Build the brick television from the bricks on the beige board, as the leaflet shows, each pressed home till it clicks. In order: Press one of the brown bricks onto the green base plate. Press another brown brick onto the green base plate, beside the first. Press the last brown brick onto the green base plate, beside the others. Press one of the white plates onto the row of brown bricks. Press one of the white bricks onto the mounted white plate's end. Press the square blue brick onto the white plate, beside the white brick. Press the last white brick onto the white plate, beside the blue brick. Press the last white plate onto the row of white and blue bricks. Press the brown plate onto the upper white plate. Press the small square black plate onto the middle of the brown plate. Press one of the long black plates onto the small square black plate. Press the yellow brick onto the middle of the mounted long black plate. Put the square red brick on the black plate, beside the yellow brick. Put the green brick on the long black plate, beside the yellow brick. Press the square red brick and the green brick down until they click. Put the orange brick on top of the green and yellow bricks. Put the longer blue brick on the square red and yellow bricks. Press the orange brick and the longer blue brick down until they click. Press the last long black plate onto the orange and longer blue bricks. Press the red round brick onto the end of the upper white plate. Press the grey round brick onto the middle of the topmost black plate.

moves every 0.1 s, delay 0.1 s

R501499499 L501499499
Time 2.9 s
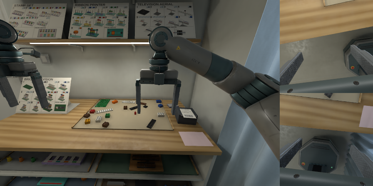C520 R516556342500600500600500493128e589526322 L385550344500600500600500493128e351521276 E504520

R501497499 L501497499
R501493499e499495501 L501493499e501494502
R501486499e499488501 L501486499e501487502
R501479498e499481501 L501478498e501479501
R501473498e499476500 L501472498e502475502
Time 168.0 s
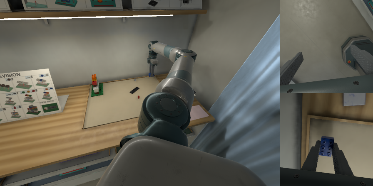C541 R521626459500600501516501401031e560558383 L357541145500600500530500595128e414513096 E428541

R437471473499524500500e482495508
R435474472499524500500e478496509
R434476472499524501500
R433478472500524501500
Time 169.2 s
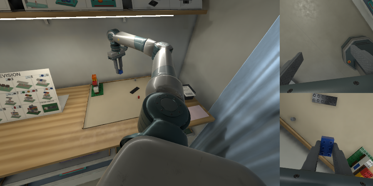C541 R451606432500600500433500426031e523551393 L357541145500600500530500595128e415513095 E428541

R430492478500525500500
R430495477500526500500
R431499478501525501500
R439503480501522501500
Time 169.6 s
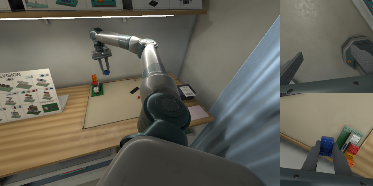C541 R430604426501600499416500446031e507548394 L357541145500600500530500595128e415513095 E428541

R450507484501518501500
R465511489500513501500
R478512493500508501500
R489510497500504501500
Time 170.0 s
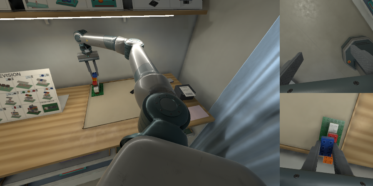C541 R410607419500600500405500469031e489548391 L358541145500600500530500595128e415513095 E428541

R497507498
R500503499500501500500
hold
hold
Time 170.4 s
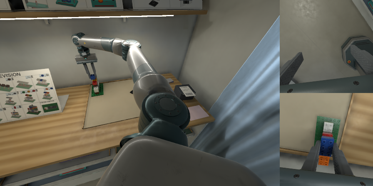C541 R408609419500600500404500471031e488548391 L358541145500600500530500595128e415513095 E428541

hold
R501507499501499499500
R501515499e497502499
R500518500
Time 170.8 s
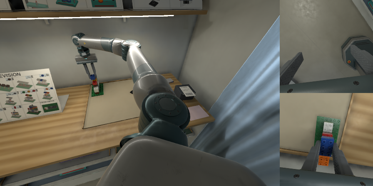C541 R408610419500600500404500471031e488548391 L358541145500600500530500595128e415513095 E428541

R500515501
R500509500
R501505500
R501502499
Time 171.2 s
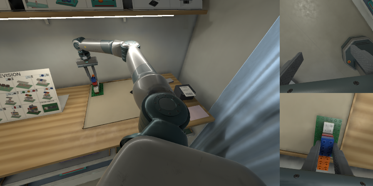C541 R407616419501600500404501470031e488550391 L358541145500600500530500595128e415513095 E428541

R501501499
R501502499
R501502500
hold
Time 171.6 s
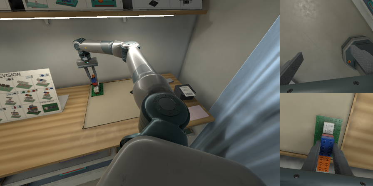C541 R407617419501600501404501471031e488550391 L358541145500600500530500595128e415513095 E428541

R501502500
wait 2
R501501499
R501499499500500500514
R501499499500500500511
hold
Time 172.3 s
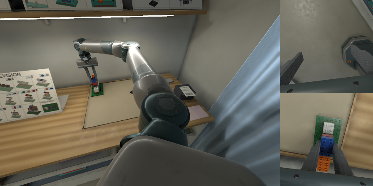C541 R407617419501600501404501471045e488550391 L357541145500600500530500595128e415513095 E428541

hold
R501497499
R501490500
R501483500
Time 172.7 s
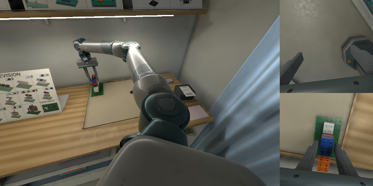C541 R407617419501600500404501471042e488550391 L358541145500600500530500595128e415513095 E428541

R500479500
R500481499500498501500
R500487501500487501500
R500492502500473500503
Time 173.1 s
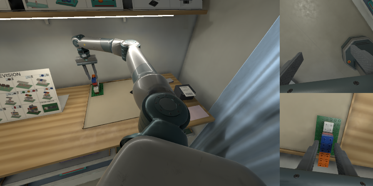C541 R407610419500600500405500469042e488548391 L358541145500600500530500595128e415513095 E428541

R500496505500458500500
R499497506500449500494
R499498507500442500500
R498499507500439500500
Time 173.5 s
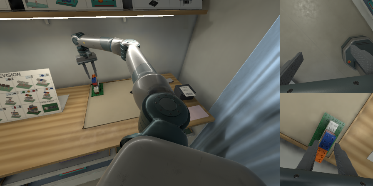C541 R407609421500600500431500428038e486548390 L358541145500600500530500595128e415513095 E428541

R498500507500438500500
R499501507500441500500e492497497
R499501506500447500500e493498497
R499501505500456500500
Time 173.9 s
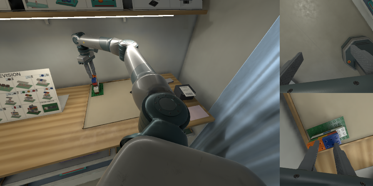C541 R406609424500600500497500400038e484547390 L358541145500600500530500595128e415513095 E428541

R500503503500472500500
R501505501500486500500
R501505500
R501505499
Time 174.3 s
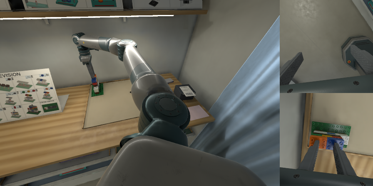C541 R406611425500600500529500404038e483548389 L358541145500600500530500595128e415513095 E428541

R502509500
R503514500500500499500
R504519501
R505523501499500498500
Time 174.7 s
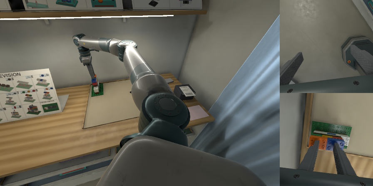C541 R405612425500600500529500404038e483548390 L357541145500600500530500595128e415513096 E428541

R505524502
hold
hold
hold
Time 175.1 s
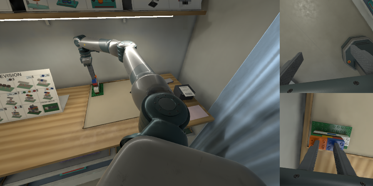C541 R405613426499600500530501404038e482549391 L357542145500600500530500595128e414513097 E428541

R503509500500500499500
R502498499500500500504
R508489499500498500500
R519483498500496500500
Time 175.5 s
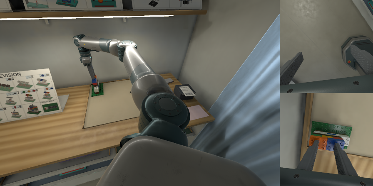C541 R406612425500600500530500405042e484548390 L357541145500600500530500595128e415513096 E428541

R540484496500492500500
R560492494500488500500
R573504494500486500500
R576512495499485500504
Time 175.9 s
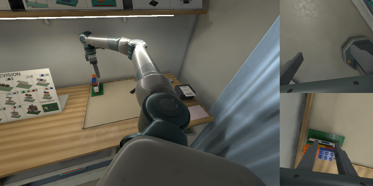C541 R420608424499600501539501408042e496548393 L358541145500600500530500595128e415513096 E428541

R576518495499485499500
R575521494499484499500
R574523494499484499500
R574524494499485500500
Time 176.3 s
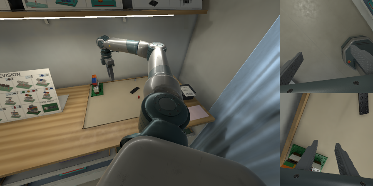C541 R449616422500600501558501418046e529553393 L357541145500600500530500595128e415513095 E428541

R573526494499485500500
R572528494499485500500e562507482 Le499499501
R570532494499486499500e558508479
R566535495499487499500
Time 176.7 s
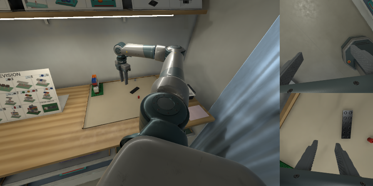C541 R473626420499600501571501430046e552556387 L357541145500600500530500595128e415513096 E428541

R552534496499490499500
R535528497500493500500
R517518498500496500500
hold
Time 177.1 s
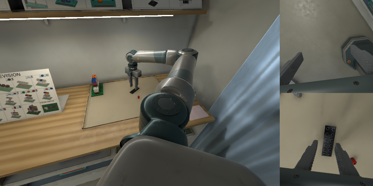C541 R487636420500600500578500437046e562557382 L357541145500600500530500595128e414513096 E428541

R502501499
R501499499
hold
R501500499
R500504499
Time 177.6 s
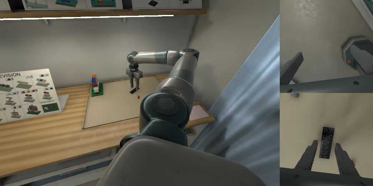C541 R488637419500600500579500438046e563557382 L357541145500600500530500595128e414513096 E428541

R500509498
R500511498
R501510498
R500506499
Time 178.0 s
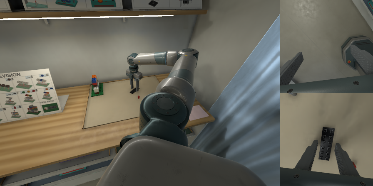C541 R488640419500600500579500438046e563556382 L357541145500600500530500595128e414513096 E428541

hold
hold
hold
R501499500500500500460
R501499500500500500460
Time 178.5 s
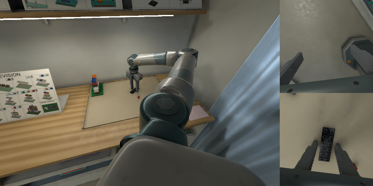C541 R488641419500600500578500438046e562556382 L357541145500600500530500595128e414513096 E428541

R501499500500500500460
hold
R500500499
R500501499
R500502499
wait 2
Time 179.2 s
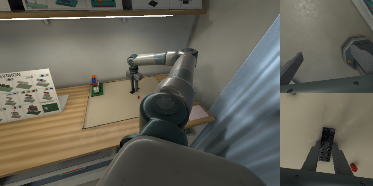C541 R488641419500600500579500438031e562556382 L357541145500600500530500595128e414513096 E428541

R499491499500499500500
R494479499500498500500
R478464501500493500500
R462455502500487500500
R446455503500482500500
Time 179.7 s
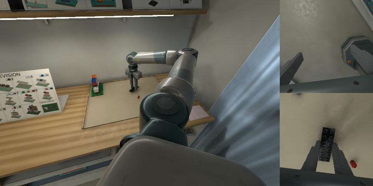C541 R483634419500600500581500442031e558556384 L357541145500600500530500595128e414513096 E428541

R439459504500479500500
R435465504500478500500
R433468504500477500500
R432471503501477500500
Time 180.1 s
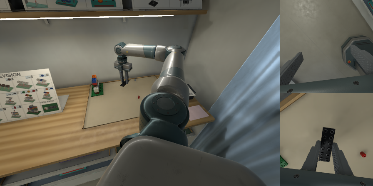C541 R465621421500600500592500461031e545554389 L357541145500600500530500595128e415513096 E428541

R431473504501477500500e431490511 Le499499501
R430476504501477500500e429487507
R429478505501476501500
R429481504501476501500
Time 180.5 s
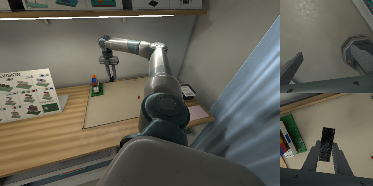C541 R441612422500600499599500487031e521552394 L357541145500600500530500595128e415513095 E428541

R430485504501476501500
R437490504501479500500
R447496503501482500500
R462502503501487501500
